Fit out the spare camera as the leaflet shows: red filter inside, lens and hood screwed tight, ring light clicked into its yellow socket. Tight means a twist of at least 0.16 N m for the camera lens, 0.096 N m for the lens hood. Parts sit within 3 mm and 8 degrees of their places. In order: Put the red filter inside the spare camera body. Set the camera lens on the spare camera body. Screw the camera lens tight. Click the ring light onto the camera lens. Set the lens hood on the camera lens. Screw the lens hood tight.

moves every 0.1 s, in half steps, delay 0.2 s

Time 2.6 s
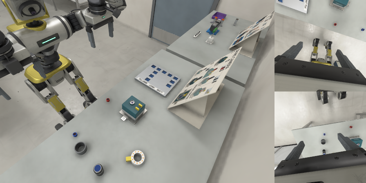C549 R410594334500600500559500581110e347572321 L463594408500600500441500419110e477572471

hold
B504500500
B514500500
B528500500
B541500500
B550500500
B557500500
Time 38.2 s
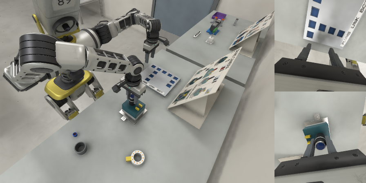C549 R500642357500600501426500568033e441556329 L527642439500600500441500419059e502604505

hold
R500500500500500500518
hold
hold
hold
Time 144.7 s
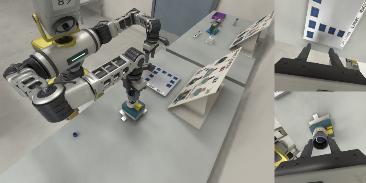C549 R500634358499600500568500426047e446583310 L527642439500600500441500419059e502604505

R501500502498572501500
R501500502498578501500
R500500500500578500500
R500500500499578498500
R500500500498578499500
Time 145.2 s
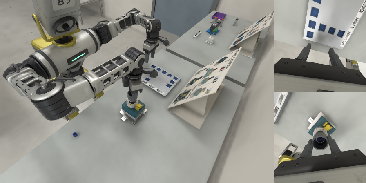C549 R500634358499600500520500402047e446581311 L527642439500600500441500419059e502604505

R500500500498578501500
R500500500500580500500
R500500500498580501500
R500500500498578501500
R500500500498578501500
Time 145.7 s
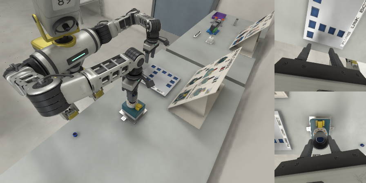C549 R500634358499600500447500415047e445578311 L527642439500600500441500419059e502604505

R500500500500578500500
R500500500500578500500
R500500500498578501500
R500500500498578501500
R500500500500580500500
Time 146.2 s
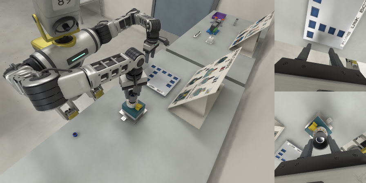C549 R500634358499600500404500473047e444574313 L527642439500600500441500419059e502604505

R500500500500580500500
R500500500498578501500
R500500500498574501500
R500500500500562500500
R500500500500548500500
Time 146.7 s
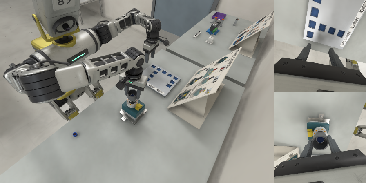C549 R500634358500600500408500539047e443569315 L527642439500600500441500419059e502604505

R500502500500536500500
R500500500500522500500
hold
hold
hold
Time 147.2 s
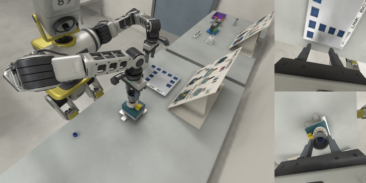C549 R500634358500600500433500574047e441563319 L527642439500600500441500419059e502604505

R500500500500500500524
hold
hold
hold
hold
hold
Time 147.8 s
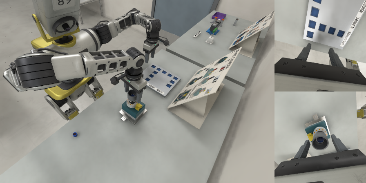C549 R500634358500600500433500574071e441563319 L527642439500600500441500419059e502604505

R500500500500474500500
R500500500500426500500
R499500498500392500500
R499500498500382500500
R500500500500382500500
R500502500501382502500
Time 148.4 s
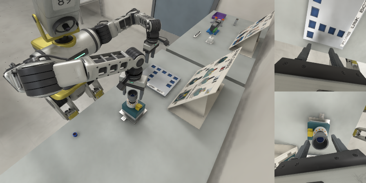C549 R500634358500600500403500523071e442566317 L527642439500600500441500419059e502604505

R500500500501382502500
R500500500502382499500
R500500500502382499500
R500500500500382500500
R500500500500382500500
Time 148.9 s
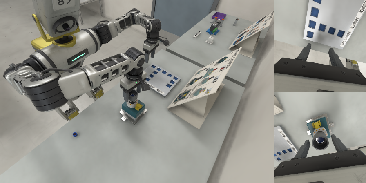C549 R500634358499600500437500423071e444574313 L527642439500600500441500419059e502604505

R500500500500382500500
R500502500500382500500
R500500500502382499500
R500500500502410499500
R500500500500456500500
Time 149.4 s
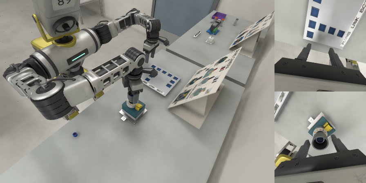C549 R500634358499600499542500409071e446581311 L527642439500600500441500419059e502604505

R500500500
hold
hold
hold
R500500500500500500497
hold
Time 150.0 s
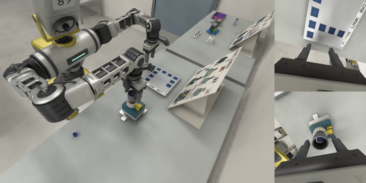C549 R500634358500600500568500426071e446583310 L527642439500600500441500419059e502604505

R500500500500500500497
hold
R500500500500500500497
hold
R500500500500500500497
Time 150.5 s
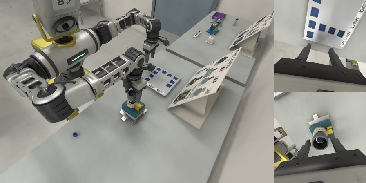C549 R500634358500600500568500426062e446583310 L527642439500600500441500419059e502604505

hold
R500500500500500500497
hold
R500500500500500500497
hold
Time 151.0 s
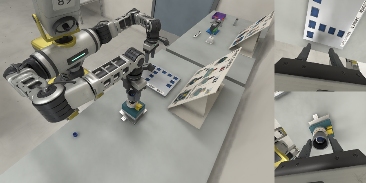C549 R500634358500600500568500426056e446583310 L527642439500600500441500419059e502604505

R500500500500500500497
hold
R500500500500500500497
hold
R500500500500500500497
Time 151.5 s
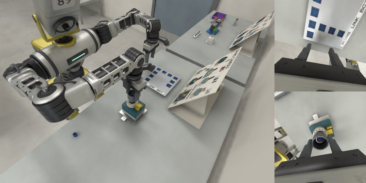C549 R500634358500600500568500426050e446583310 L527642439500600500441500419059e502604505

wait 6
R500500500500518500500
R500500500500550500500
R500500500500572500500
R500500500500578500500
R500500500500578500500
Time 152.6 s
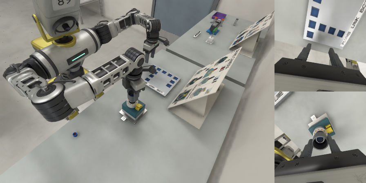C549 R500634358499600500548500412047e446582310 L527642439500600500441500419059e502604505

R500500500498578501500
R500500500498580501500
R500500500500580500500
R500500500500578500500
R500500500500578500500
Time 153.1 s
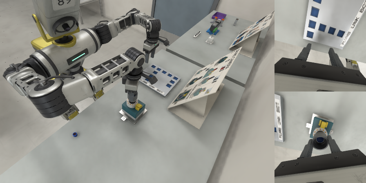C549 R500634358499600500475500403047e445579311 L527642439500600500441500419059e502604505

R500500500500578500500
R500500500498578501500
R500500500498578501500
R500500500500578500500
R500500500500580500500
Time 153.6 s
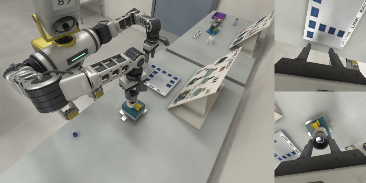C549 R500634358499600500416499446047e444575312 L527642439500600500441500419059e502604505

R502500499498580501500
R502500499498578501500
R500500500500578500500
R500500500500578500500
R500500500498576501500
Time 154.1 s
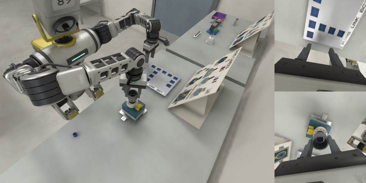C549 R500634358499600500402499518047e443571314 L527642439500600500441500419059e502604505

R500500500498562501500
R500500500500546500500
R500500500500536500500
R500500500500522500500
R500500500500508500500
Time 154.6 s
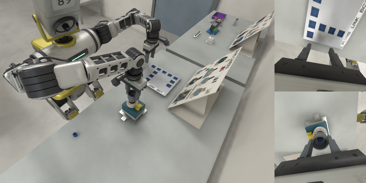C549 R500634358500600500428499569047e442567316 L527642439500600500441500419059e502604505

hold
hold
R500500500500500500524
hold
hold
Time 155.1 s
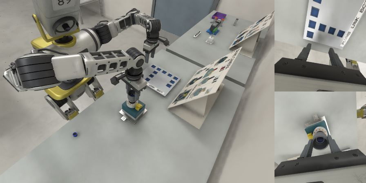C549 R500634358500600500433499574047e441563319 L527642439500600500441500419059e502604505

hold
hold
R500500500500474500500
R500500500500426500500
R499500498500392500500
R499500498500382500500
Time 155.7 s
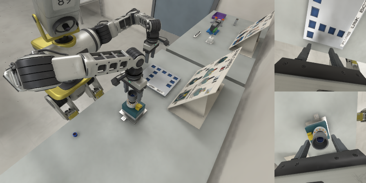C549 R500634358500600500422499563071e441563319 L527642439500600500441500419059e502604505

R500500500501382502500
R500500500501382502500
R500500500502382499500
R498500501502382499500
R500502500500382500500
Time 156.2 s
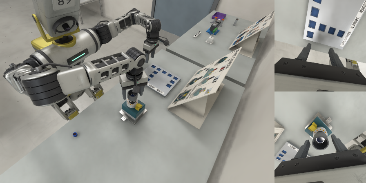C549 R500634358499600500409499458071e443571314 L527642439500600500441500419059e502604505

R500502500500382500500
R500500500500382500500
R499500498500382500500
R500500500500382500500
R500500500502382501500
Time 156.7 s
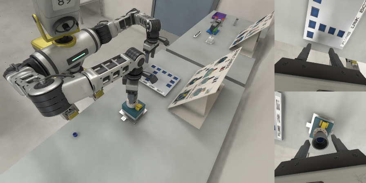C549 R500634358499600499499499400071e445578312 L527642439500600500441500419059e502604505

R500500500501408502500
R500500500500456500500
hold
hold
hold
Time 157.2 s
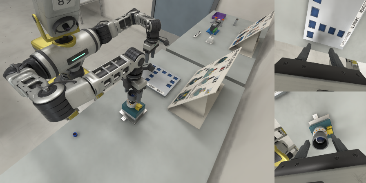C549 R500634358499600499568500426071e446583310 L527642439500600500441500419059e502604505

hold
R500500500500500500497
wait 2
R501500502500500500497
hold
R500500500500500500497
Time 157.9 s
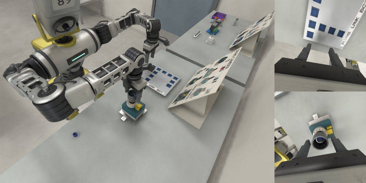C549 R500634358499600499568500426068e446583310 L527642439500600500441500419059e502604505

hold
R500500500500500500497
hold
R500500500500500500497
hold
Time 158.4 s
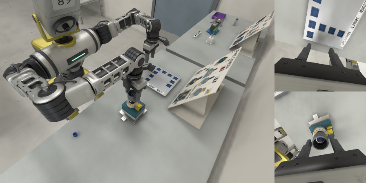C549 R500634358499600499568500426059e446583310 L527642439500600500441500419059e502604505

R500500500500500500497
hold
R500500500500500500497
hold
R500500500500500500497
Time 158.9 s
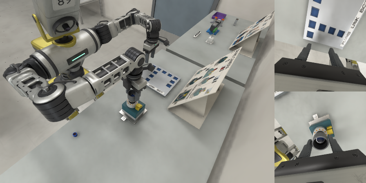C549 R500634358499600499568500426053e446583310 L527642439500600500441500419059e502604505

hold
R500500500500500500497
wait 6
R500500500500518500500
R500500500500550500500
R500500500500572500500
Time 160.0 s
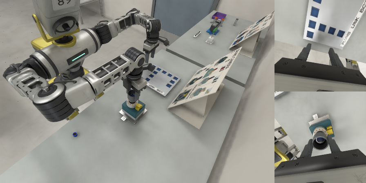C549 R500634358499600499568500426047e446583310 L527642439500600500441500419059e502604505

R500500500500578500500
R500500500500486500500
R500500500500452500497
hold
hold
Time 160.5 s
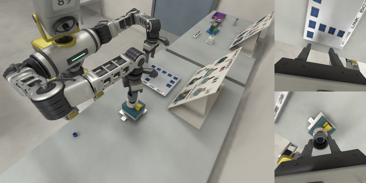C549 R500634358499600500528500404047e446582311 L527642439500600500441500419059e502604505

hold
R500500500500500500525
hold
hold
hold
hold
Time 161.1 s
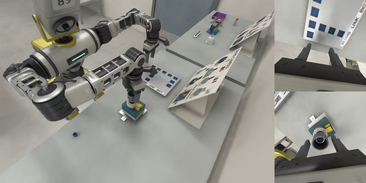C549 R500634358499600499546500411071e446582311 L527642439500600500441500419059e502604505

R500500500500498500500
R500500500500496500500
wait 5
R500500500500500500497
hold
R500500500500500500497
